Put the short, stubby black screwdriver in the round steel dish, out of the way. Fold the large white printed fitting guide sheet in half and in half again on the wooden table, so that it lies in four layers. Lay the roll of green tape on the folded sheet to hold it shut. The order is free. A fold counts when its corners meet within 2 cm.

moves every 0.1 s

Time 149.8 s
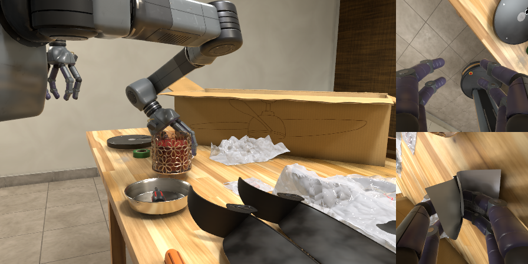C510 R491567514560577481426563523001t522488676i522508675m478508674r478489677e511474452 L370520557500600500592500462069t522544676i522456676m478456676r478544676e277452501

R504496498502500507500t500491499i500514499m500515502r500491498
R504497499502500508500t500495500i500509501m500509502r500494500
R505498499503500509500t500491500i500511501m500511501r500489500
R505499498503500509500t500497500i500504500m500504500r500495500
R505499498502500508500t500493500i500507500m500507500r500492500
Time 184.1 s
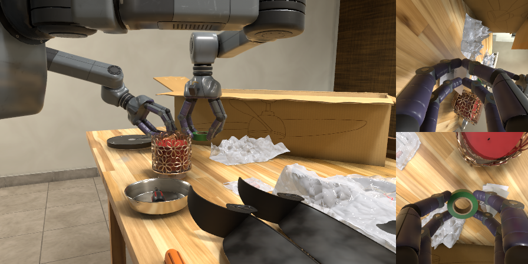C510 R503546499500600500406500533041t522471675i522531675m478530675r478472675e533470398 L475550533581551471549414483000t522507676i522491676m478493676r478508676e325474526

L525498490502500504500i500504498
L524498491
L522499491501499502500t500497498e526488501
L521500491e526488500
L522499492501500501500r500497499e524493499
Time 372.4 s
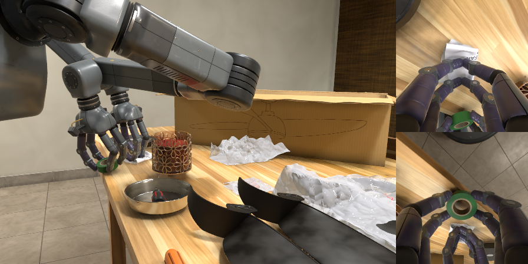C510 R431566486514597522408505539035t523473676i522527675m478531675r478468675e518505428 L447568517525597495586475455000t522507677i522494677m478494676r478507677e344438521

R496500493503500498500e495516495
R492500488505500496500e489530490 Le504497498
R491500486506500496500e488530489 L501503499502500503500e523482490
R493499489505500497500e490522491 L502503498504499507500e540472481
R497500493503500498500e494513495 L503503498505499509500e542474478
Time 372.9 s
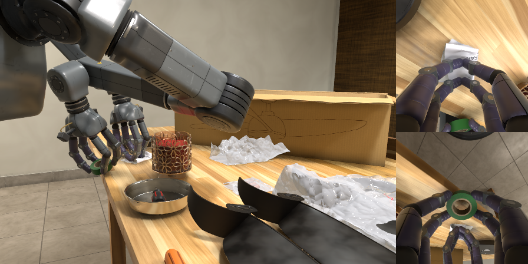C510 R427566481519594529408506539035t523473676i522527675m478531675r478468675e514516424 L447568517520598497587481455000t522507677i522494677m478494676r478507677e352432516

R499500498 L503503499505499509500e539481479
L502504499505499509500e535487481
L502504499505500509500e533491482
L502504499505500509500e531494482
L502504499504499509500e528497484
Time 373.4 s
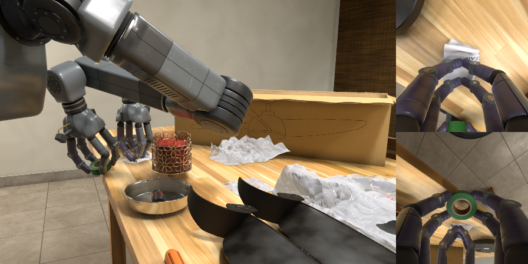C510 R427566480520593530408507539035t523473676i522527675m478531675r478468675e513517424 L448568516504600506589499455000t522507677i522494677m478493677r478506677e369424507

L500505499503499506500e518499490
hold
hold
hold
L500505500502500503500
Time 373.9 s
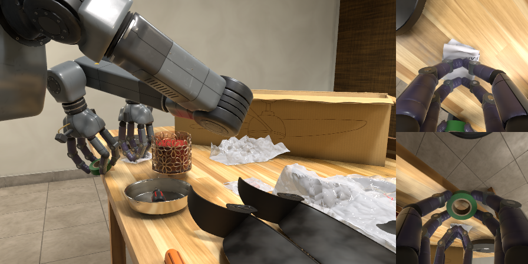C510 R427566480520593530408507539035t523473676i522527675m478531675r478468675e513517423 L448568516499600508590504456000t522507677i522494677m478493677r478506677e373424504

L501504499504500506500e519500488
L501504499504500508500e523501485
L501504499504500508500e522503487
L501504499504499508500e521504488
L501504499504499508500e521505488
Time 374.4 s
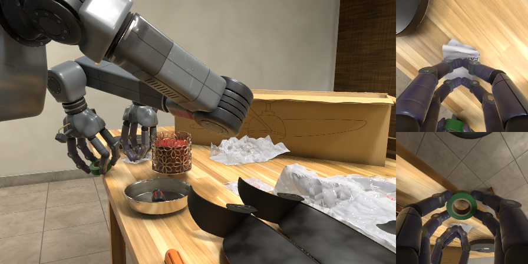C510 R427566480520593530408507539035t523473676i522527675m478531675r478468675e513517424 L449567516487598514589518457000t522507677i522494677m478493677r478506677e383425499

L501504499505500508500
L501504499505500507500
hold
hold
hold
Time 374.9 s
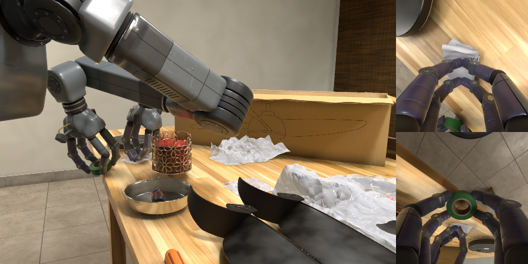C510 R427566480519593530408506539035t523473676i522527675m478531675r478468675e513517424 L449567516478596519587528459000t522507677i522494677m478493677r478506677e388427495

L500504500502500503500
L500504499503500505500
L501504499503500505500
L501504499503499505500
L500503499503499505500
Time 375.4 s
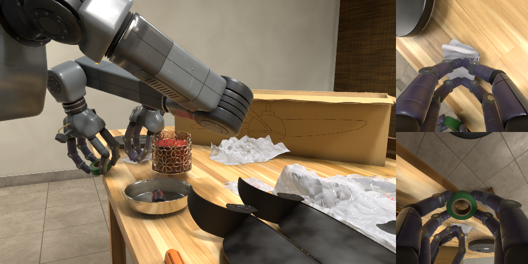C510 R427566480520593530408507539035t523473676i522527675m478531675r478468675e513517424 L449567516471593522585536461000t522507677i522494677m478493677r478506677e393429493

L500503499502500504500e512505491
L500503499502500503500
hold
hold
L499500500
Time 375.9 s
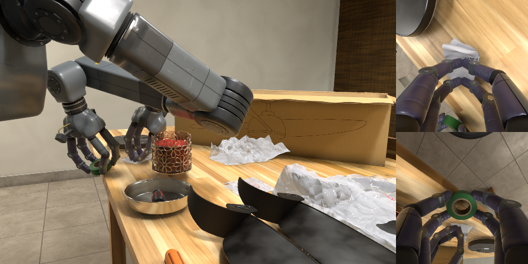C510 R427566480519593530408506539035t523473676i522527675m478531675r478468675e513517424 L450567516467591524583540462000t522507677i522494677m478493677r478506677e396430491

L499497500499500499500
L499496501497501495500
L498495502495502490500e474489518
L497495503494502487500e465490525
L496496503493502487500
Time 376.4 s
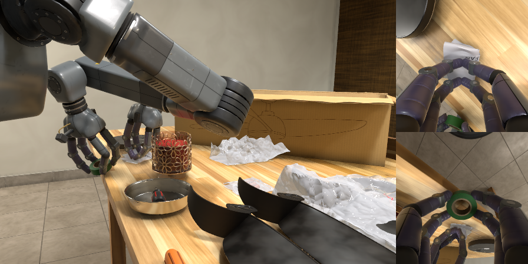C510 R427566480519593530408506539035t523473676i522527675m478531675r478468675e513517423 L449565516479596519587527458000t522507677i522494677m478493677r478506677e386426497

L495496502493502487500
L496496502493502487500
L496496502493502487500
L495496502493502487500
L495496502493502487500
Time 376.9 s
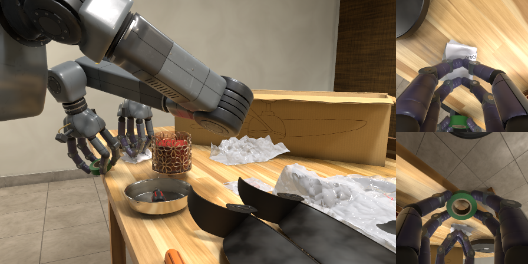C510 R427566480519593530408506539035t523473676i522527675m478531675r478468675e513517423 L448563517504600506588499453000t522507677i522494677m478493677r478506677e367422506

L496497503493502488500
L496499503493502488500
L495500503493502487500e467508514
L495500502493502487500
L496500502493502488500
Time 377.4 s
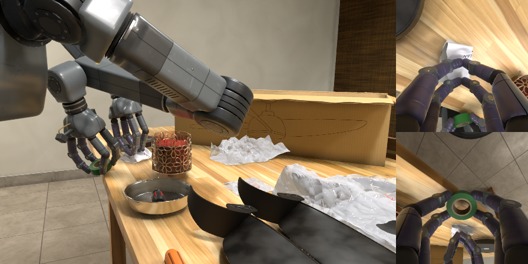C510 R427566480519593530408506539035t523473676i522527675m478531675r478468675e513517423 L446562518528596493583472451000t522507677i522494677m478493677r478506677e349425513

L497500502495501493500
hold
hold
hold
hold
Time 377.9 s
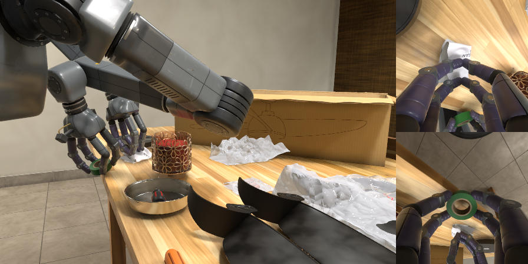C510 R427566480519593530408506539035t523473676i522527675m478531675r478468675e513517424 L446562518534593488580465452000t522507677i522494677m478493677r478506677e342429516

hold
hold
hold
hold
hold
hold
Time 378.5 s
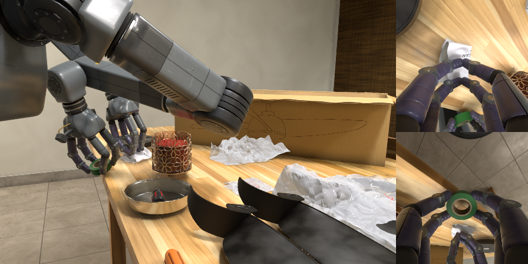C510 R427566480519593530408507539035t523473676i522527675m478531675r478468675e513517424 L446562518534593488580465452000t522507677i522494677m478493677r478506677e342429516

hold
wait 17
L501498500501500502500
L502495500502500505500
L502494500502500506500
L502494500501500506500
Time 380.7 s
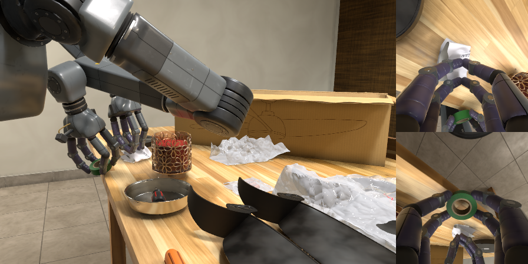C510 R427566480519593530408506539035t523473676i522527675m478531675r478468675e513517424 L446561518527596490582472451000t522507677i522494677m478493677r478506677e345427515

L502495500501500505500
L502495500502501505500t500483492i500524488m500524488r500476488
L501495500502501506500t500498497i500507495m500507495r500493495
L501496500502501506500t500521501i500474501m500475501r500526501
L500497500502501505500t500545500i500458500m500453499r500542500
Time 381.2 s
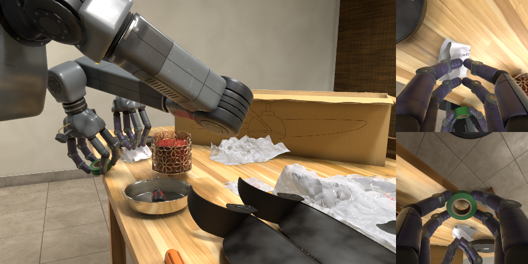C510 R427566480519593530408507539035t523473676i522527675m478531675r478468675e513517424 L447558518517598493584482449013t522517677i522485676m478484677r478515677e350426513

L500498501502501505500t500541501i500451500m500457501r500549500
L499498501502501506500t500530498m500468498
L500498500502501506500t500513498i500483498
L500498500502501505500
L500498501501501504500t500502500m500497500
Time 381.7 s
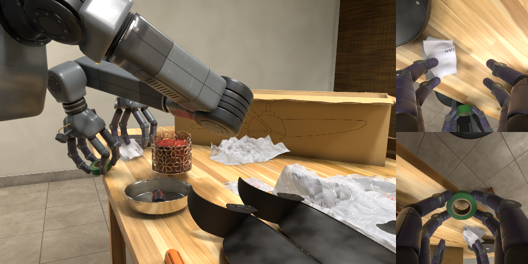C510 R427566480519593530408506539035t523473676i522527675m478531675r478468675e513517424 L446557519507600496584492447095t522557676i522443676m478443676r478557676e356425512

L500498500501501503500i500499500
L500499500
hold
hold
hold
L506499497e506499497
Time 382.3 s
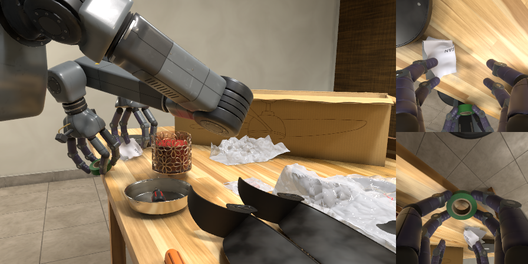C510 R427566480519593530408506539035t523473676i522527675m478531675r478468675e513517424 L446557519505600497584494446096t522558676i522443676m478442676r478557676e357425511

L513496493e510499496
L514493492e509499497
L511489494e505497497
L506480498e497494497
L499474502t500504500i500496500m500496500r500504500e488491497
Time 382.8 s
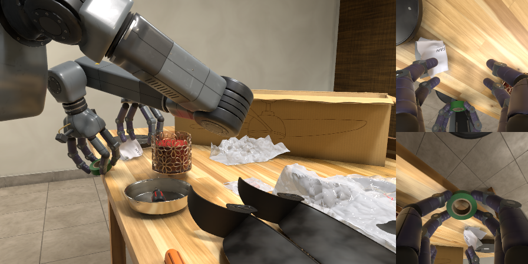C510 R427566480519593530408506539035t523473676i522527675m478531675r478468675e513517424 L452551516505600497584494447096t522557676i522443676m478442676r478557676e360423509

L489479509e481492500
L479488515e477495503
L474496518e476497504
L474500518e478499503
L478500516e481500503
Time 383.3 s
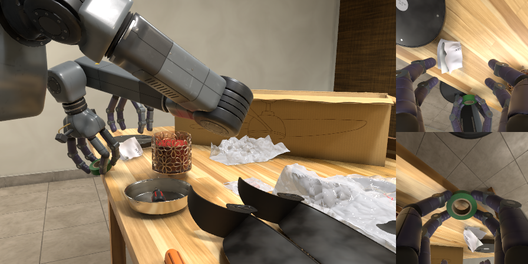C510 R427566480519593530408507539035t523473676i522527675m478531675r478468675e513517423 L441545524506600497584494446103t522561676i522439676m478439676r478561676e348420510

L483500513e485500502
L490500508e493499501
hold
hold
hold
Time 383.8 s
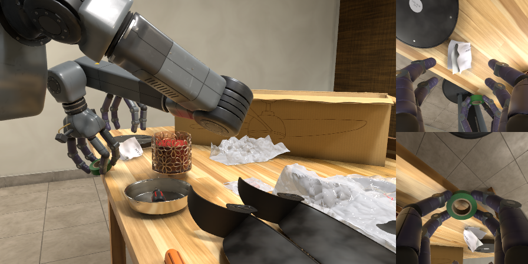C510 R427566480519593530408506539035t523473676i522527675m478531675r478468675e513517423 L436545527506600497584494446103t522561676i522439676m478439676r478561676e344420511

L501511499501500501500t500493500i500505500m500504500r500496500
L501523499501500502500t500492500m500505500
L502530499501500502500t500494500i500506500r500496500
L502530499502500502500t500499500i500504500m500505500r500495500
L502525498i500503500e518507500
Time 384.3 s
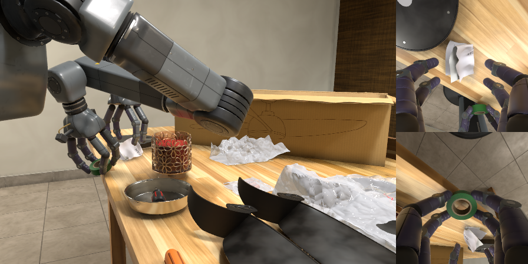C510 R427566480519593530408507539035t523473676i522527675m478531675r478468675e513517423 L437557527502600499584498446091t522554676i522445676m478443676r478557676e351424513

L501519499501500501500e515505499
L501515499t500502500i500503500m500502500r500498500
L501513499t500496500i500510500m500510500r500491500
L501512499t500499500i500503500m500503500r500497500
L501510499i500498500m500499500r500501500
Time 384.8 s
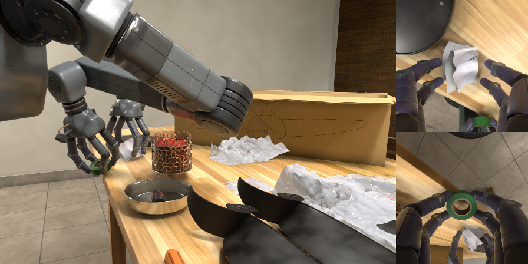C510 R427566480519593530408507539035t523473676i522527675m478531675r478468675e513517424 L438566527501600499584499446082t522553676i522452676m478451676r478549676e357428513

L501508499m500495500
L500506500
L500503500
hold
hold
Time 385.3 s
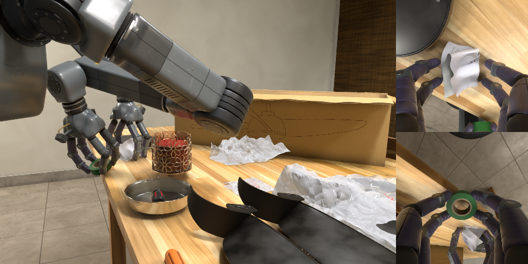C510 R427566480519593530408506539035t523473676i522527675m478531675r478468675e513517424 L438568526501600500584499446088t522554676i522447676m478447676r478553676e358429513

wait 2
Lm500498500
L502501499
L504500497
L507500495
L509500494
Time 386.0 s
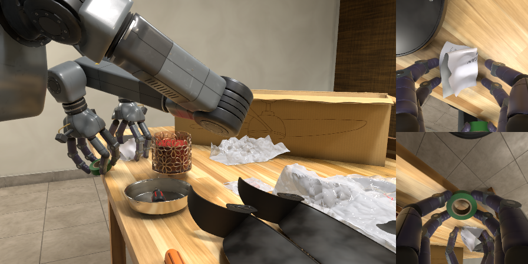C510 R427566480519593530408507539035t523473676i522527675m478531675r478468675e513517424 L440568525501600500584499446088t522554676i522446676m478445676r478553676e360429513

L510500493
L511500493m500501501
L512500492m500502501
L512500492
L511501493m500503500e510500496
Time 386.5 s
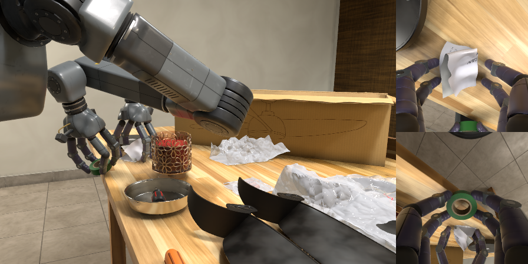C510 R427566480520593530408507539035t523473676i522527675m478531675r478468675e513517424 L447568521501600500584499446088t522554676i522446676m478444676r478553676e364431512

L509501494m500503500
L506500496m500504500
L502500499
Lm500503500
Lt500497500i500502500m500504500r500498500
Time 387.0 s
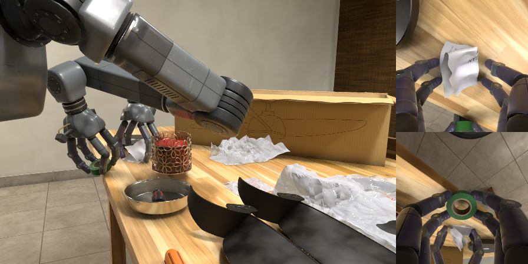C510 R427566480519593530408507539035t523473676i522527675m478531675r478468675e513517424 L449568520501600500584499446088t522554676i522446676m478447676r478553676e367431511

Lt500496500i500507500m500506500r500494500
Lt500490499i500515499m500514499r500486499
Lt500485498i500522497m500521497r500478497
Lt500499500i500501500m500501500r500499500
Lt500505501i500491501m500491501r500509501
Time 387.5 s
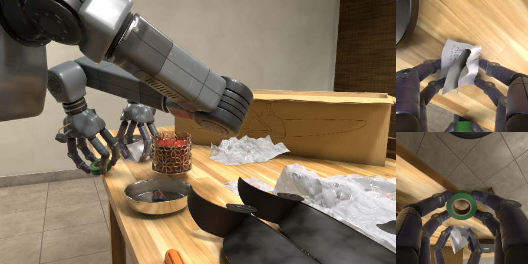C510 R427566480519593530408506539035t523473676i522527675m478531675r478468675e513517424 L449568520501600500584499446064t522544675i522461675m478460675r478539675e367431511

L500500500t500508501
Lm500492500r500507500
Lm500495500r500502500
hold
Li500501500m500499500
Lt500496500i500506500m500506500r500494500
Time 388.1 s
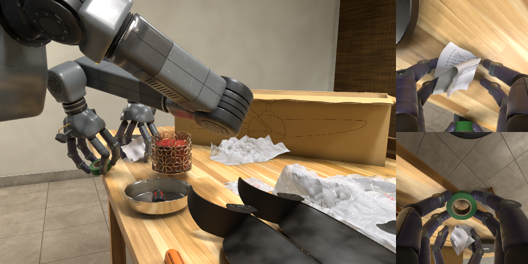C510 R427566480519593530408507539035t523473676i522527675m478531675r478468675e513517424 L449568520501600500584499446079t522549676i522451676m478450676r478549676e367431511

Lt500497500i500503500m500503500r500497500
Lt500497500i500504500m500505500r500496500
Lt500491499i500512499m500512499r500488499
Lt500498500i500503500m500503500r500496500
Lt500494499i500508499m500508499r500492499
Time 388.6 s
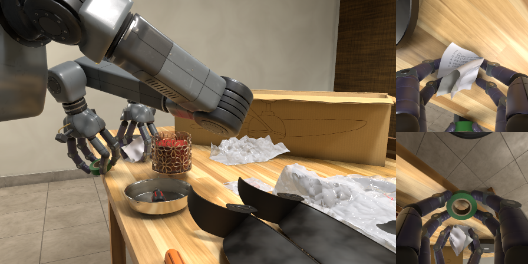C510 R427566480519593530408506539035t523473676i522527675m478531675r478468675e513517424 L449568520501600500584499446061t522541676i522461675m478460675r478539676e367431511

Lt500495500i500506500m500506500r500494499
Lt500495500i500505500m500505500r500496499
Li500502500r500498500
Lt500498500i500501500r500499500
hold
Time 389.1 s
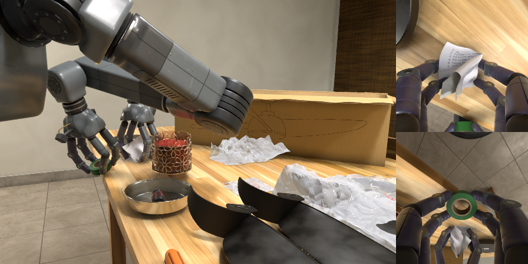C510 R427566480519593530408506539035t523473676i522527675m478531675r478468675e513517424 L449568520501600500584499446053t522537676i522465675m478464675r478535675e367431511

hold
hold
hold
Li500500501r500501500
L500499500
L500498500
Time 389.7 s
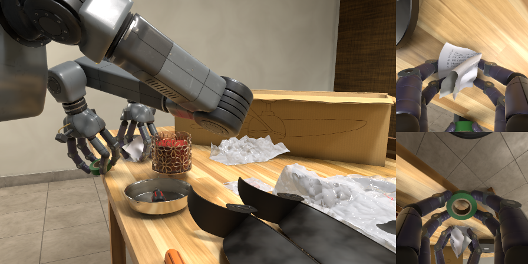C510 R427566480519593530408506539035t523473676i522527675m478531675r478468675e513517424 L449568520501600500584499446052t522536676i522465676m478464675r478535675e367431511

L499497500t500502501i500498500m500498501r500502501
L498497501t500510501i500489500m500489501r500511501
L497498502t500521501i500478500m500479501r500522501
Lt500522500i500476500m500477500r500524500
hold
